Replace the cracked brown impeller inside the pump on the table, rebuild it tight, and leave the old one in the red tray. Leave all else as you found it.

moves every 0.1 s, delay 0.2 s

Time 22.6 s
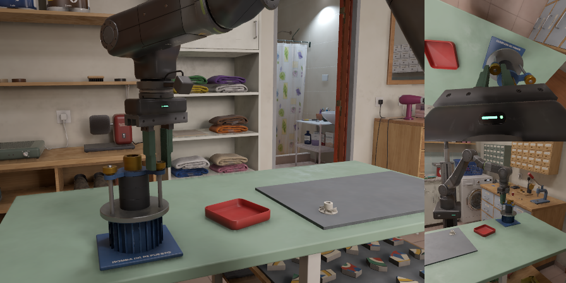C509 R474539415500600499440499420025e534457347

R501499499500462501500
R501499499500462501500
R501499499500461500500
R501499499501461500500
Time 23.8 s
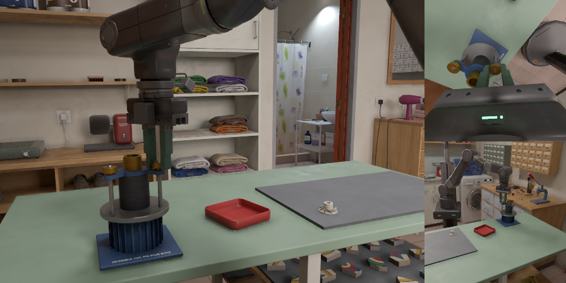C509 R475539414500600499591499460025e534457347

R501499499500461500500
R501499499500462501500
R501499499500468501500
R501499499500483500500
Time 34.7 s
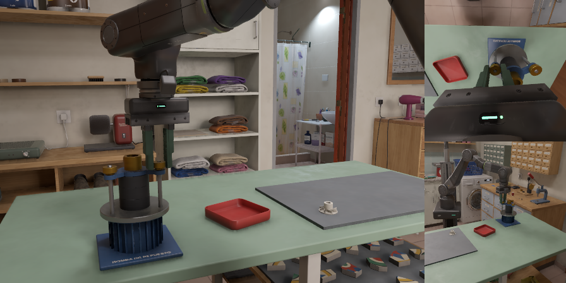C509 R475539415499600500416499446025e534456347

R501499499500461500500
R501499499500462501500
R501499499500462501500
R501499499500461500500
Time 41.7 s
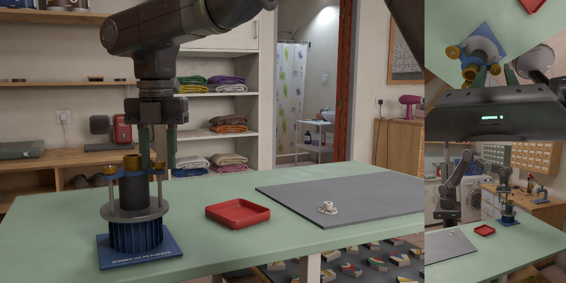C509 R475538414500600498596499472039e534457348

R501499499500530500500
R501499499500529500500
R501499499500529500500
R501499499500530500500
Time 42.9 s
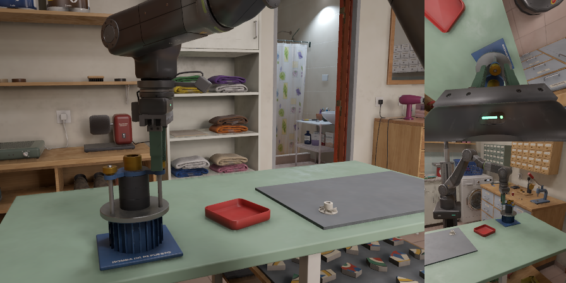C509 R474538414499600499489499401039e534456347

R501499499500530500500
R501499499500530500500
R501499499500530500500
R501499499500530500500
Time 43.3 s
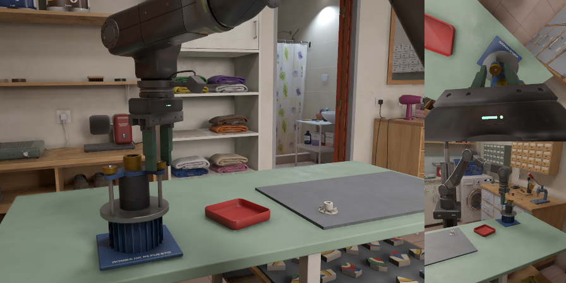C509 R474538415499600500445499416039e534456347

R501499499500530500500
R501499500500529500500
R501499500500525500500
R501499499500513500500
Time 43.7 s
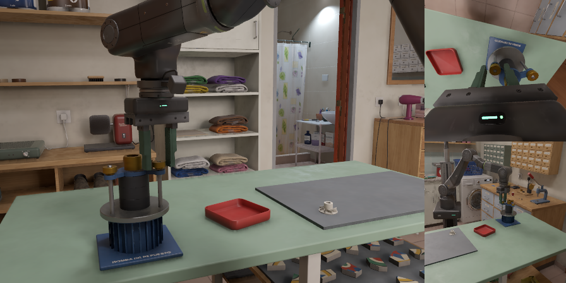C509 R474538415499600500414499450039e534456347

hold
hold
R501499499500500501500
hold
R502499499
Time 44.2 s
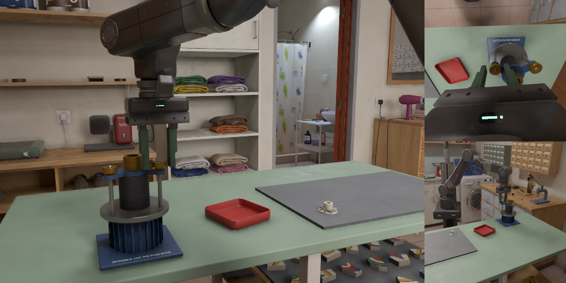C509 R474538415499600500408499460039e534456347

hold
hold
R501499499500500500495
hold
hold
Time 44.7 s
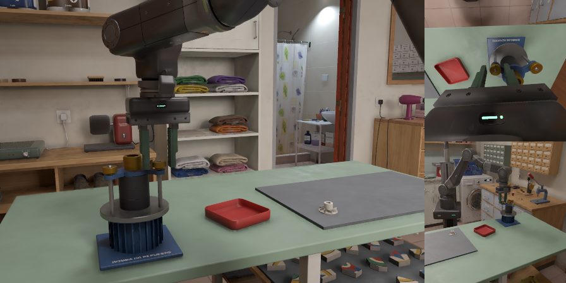C509 R475538415498600500408499460039e535456347

hold
R501499499500500500495
hold
R501499499500500500495
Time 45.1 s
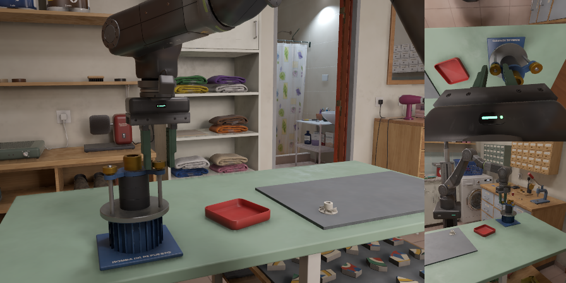C509 R475538415499600500408499460029e535456347

hold
R501499499501500500495
hold
R501499499500500500500
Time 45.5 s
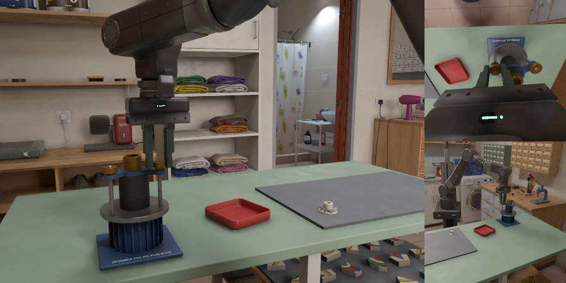C509 R475538415499600500408499460025e535456347

hold
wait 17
R501499499500494500500
R501499499500479500500
R501499499500468500500
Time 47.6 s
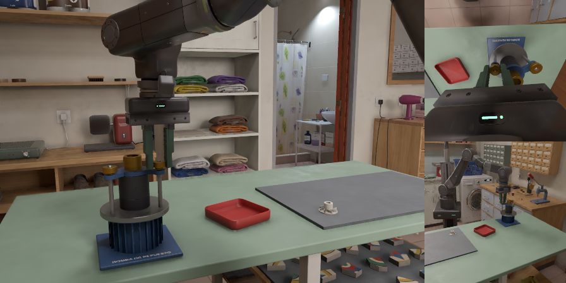C509 R475538415499600500410499457025e535456347

R501499499500464500500
R501499499500463500500
R501499499500463500500
R501499499500463500500
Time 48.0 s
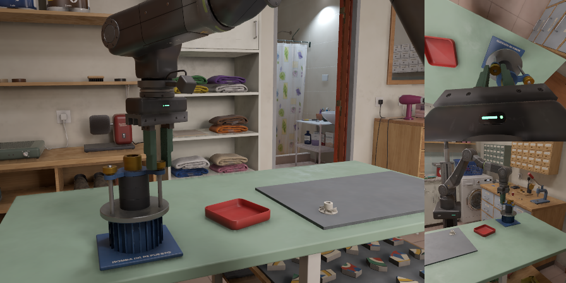C509 R475538415499600500444499417025e534456347

R501499499500463500500
R501499499500463500500
R501499499500463500500
R501499499500464500500
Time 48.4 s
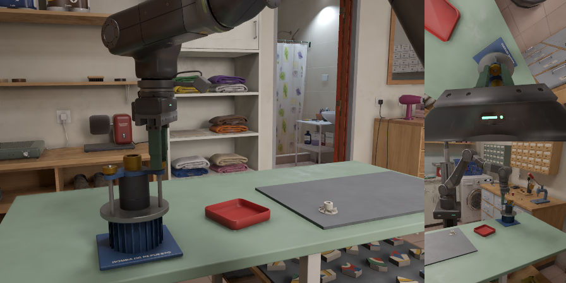C509 R475538415499600499491499400025e534456347

R501499499500464500500
R501499499500463501500
R501499499500463501500
R501499499500463500500
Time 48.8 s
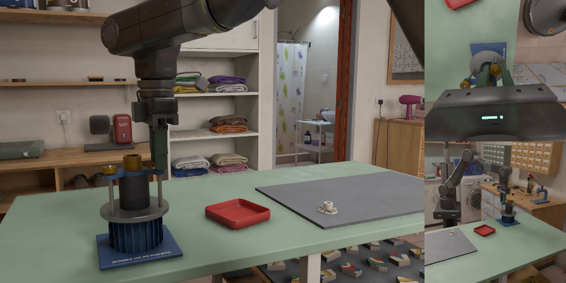C509 R475538414499600498552499415025e534456347

R501499499500463500500
R501499499500463500500
R501499499500463500500
R501499499500463500500
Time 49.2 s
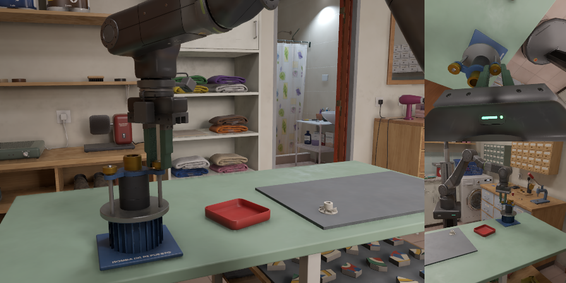C509 R475538414500600498587499451025e534457348

R501499499500464500500
R501499499500464500500
R501499499500469501500
R501499499500483501500
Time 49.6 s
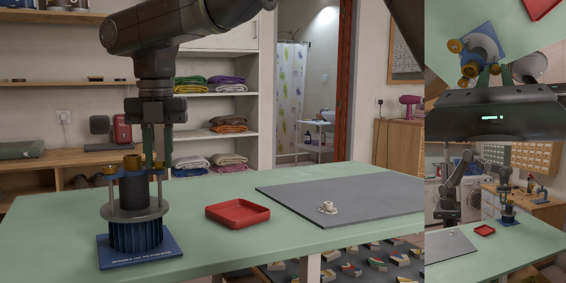C509 R475538414501600498600499505025e534457348

hold
hold
R501499499500500500500
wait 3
R501498499
hold
R501497499
hold
R501499499
hold
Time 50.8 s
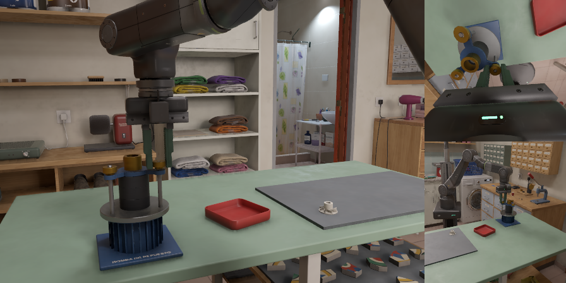C509 R475538414501600499596499527025e534457348

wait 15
R501499499500500500515
R501499499500500500514
hold
hold
hold
hold
hold
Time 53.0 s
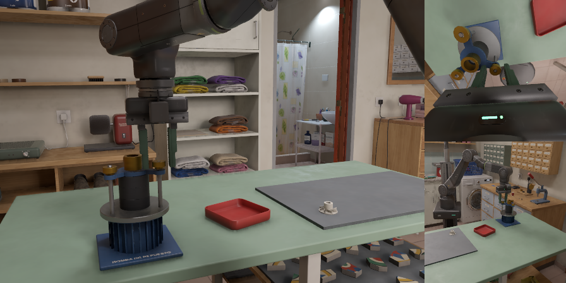C509 R475538414501600498596499527039e534457348

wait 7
R501499499500500500496
hold
hold
hold
R501499499500500500496
hold
R501499499501500501496
hold
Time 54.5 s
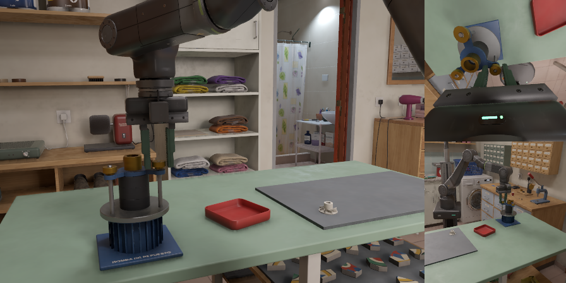C509 R475538414501600498596499527032e533457348

R501498499500500500496
hold
R501499500500500500496
hold
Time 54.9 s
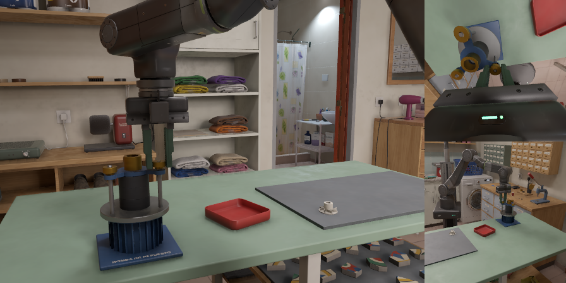C509 R475538414501600499596499527025e534457347

R501499499
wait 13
R501499499500500500515
R501499499500500500514
hold
hold
hold
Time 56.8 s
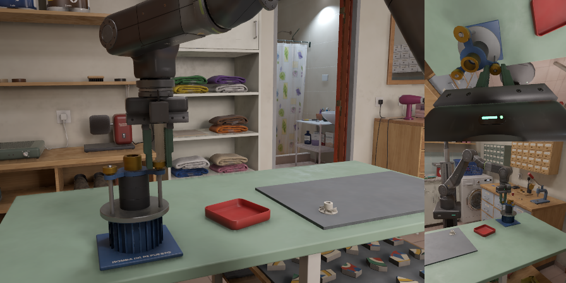C509 R475538414501600499596499527031e534457347

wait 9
R501499499500506500500
R501499499500518500500
R501499499501527500500
R501499499501530500500
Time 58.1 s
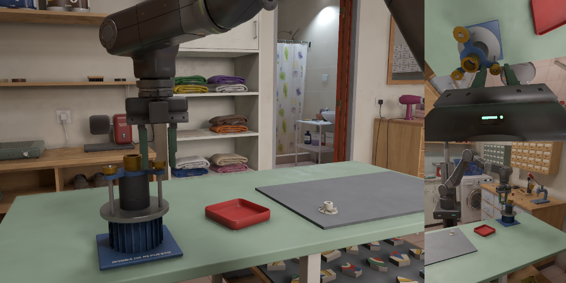C509 R475538414501600498597499523039e534457348

R501499499500530500500
R501499499500530500500
R501499499500530499500
R501499499500529499500
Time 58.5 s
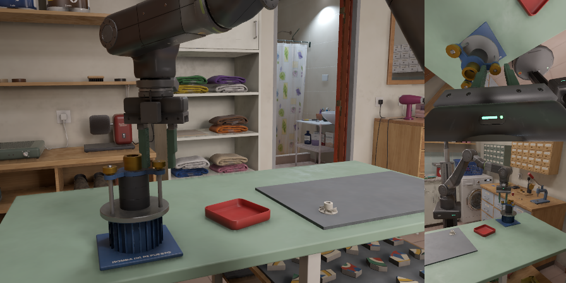C509 R475538414501600499596499474039e534457347

R501499500500529500500
R501499500500530500500
R501499499501530500500
R501499498501530499500
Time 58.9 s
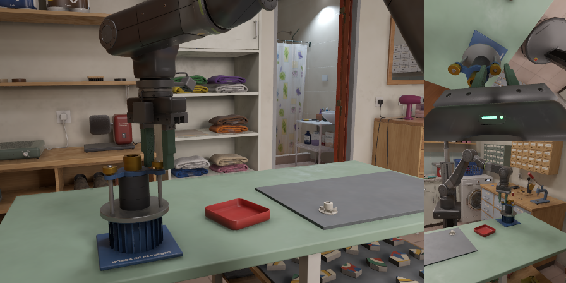C509 R475538415501600498575498434039e534457348

R501498498500530500500
R501499499500530500500
R501499500500530500500
R501499499500529500500
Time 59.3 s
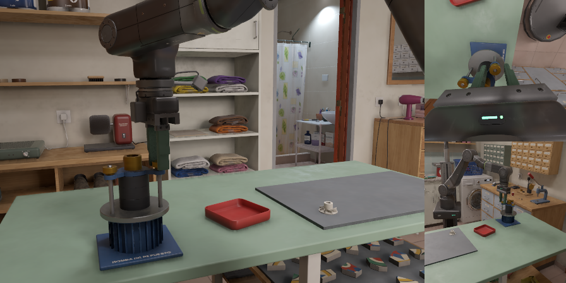C509 R475538414500600499537499407039e534457347

R501499499500529499500
R501499499500530499500
R501499499500530500500
R502499499501530500500
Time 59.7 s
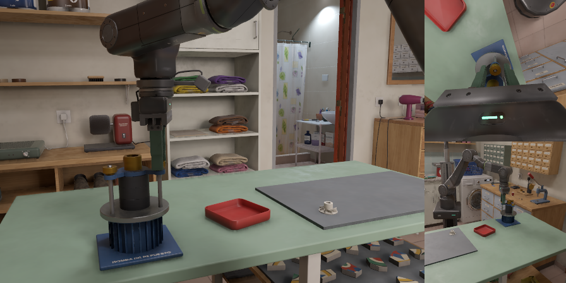C509 R474538415501600498491498400039e533457348

R502499499501530500500
R501499498500529500500
R500499499500529500500
R500499499500530500500
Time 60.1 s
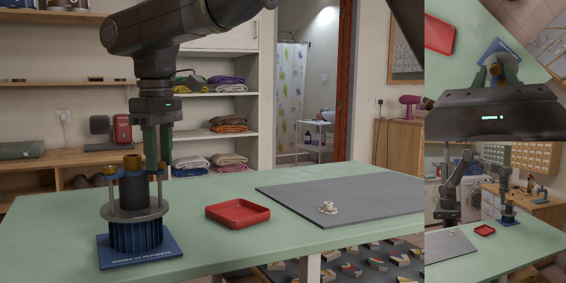C509 R475538414500600499447499415039e534456347

R501499499500530499500
R502499499500530499500
R501499499500530500500
R501499499501524500500
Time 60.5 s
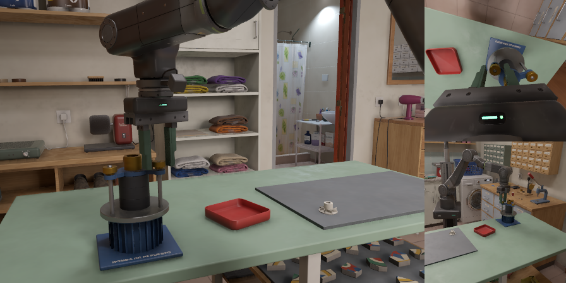C509 R475538415501600499418500443039e534457347

R501499500501512500500
hold
hold
hold
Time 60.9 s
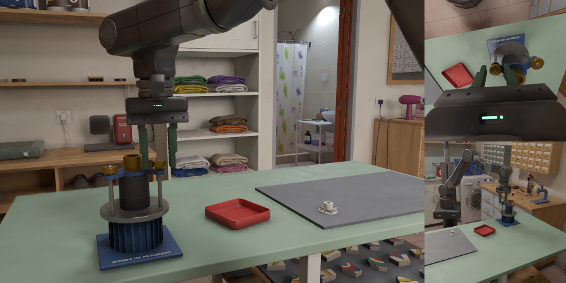C509 R475538415501600499404500473039e534457347

hold
R501499498
hold
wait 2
R501499499500500500496
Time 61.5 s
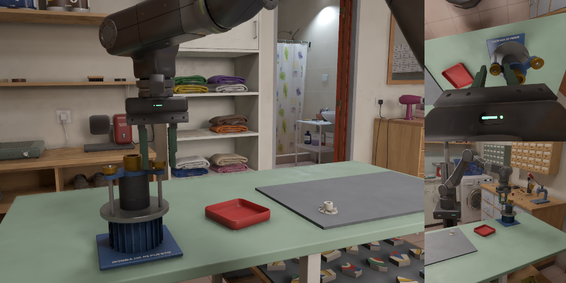C509 R475538414501600499404500473039e534457347

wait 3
R501499500500500500496
hold
R501499499500500500496
hold
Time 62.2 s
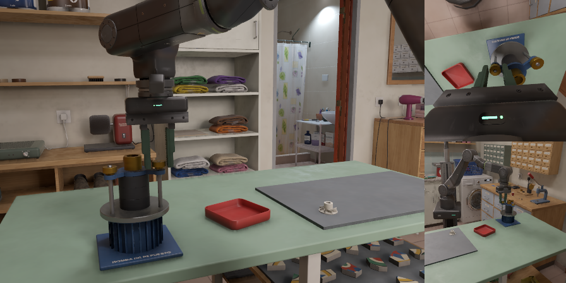C509 R475538415501600499404501473031e534457347

R501499499500500500496
R501499499
hold
hold
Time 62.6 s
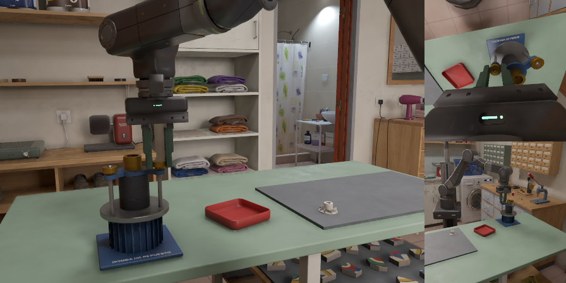C509 R475538415501600499404501473025e534457347

R501499499500500501496
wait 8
R501499499500500500500
hold
hold
hold
hold
hold
hold
hold
R501499499500497500500
R501499499500491500500
R501499499500486500500
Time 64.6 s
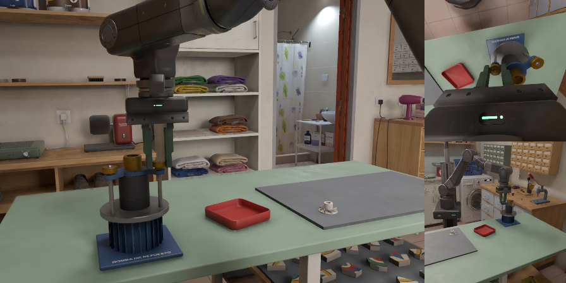C509 R475538415500600499404500473025e534457347

R501499499500485500500
R501499499500485500500
R501499499500485500500
R501499499500485500500
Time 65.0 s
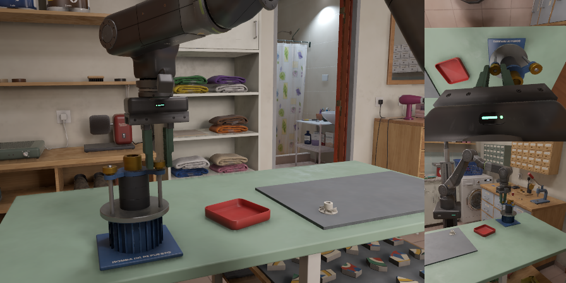C509 R475538415501600499411500454025e534457347

R501499499500485500500
R501499499500485500500
R501499499500485501500
R501499499500485501500
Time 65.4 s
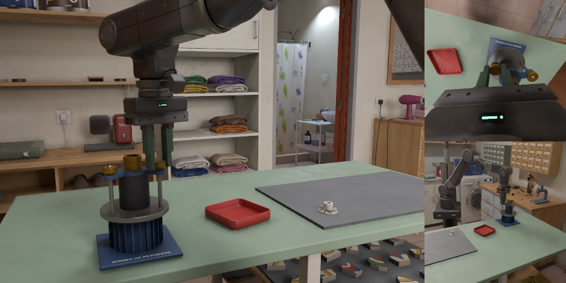C509 R475538415501600499423500437025e534457347

R501499499500485500500
R501499499500486500500
R501499499499486500500
R501499499499485500500
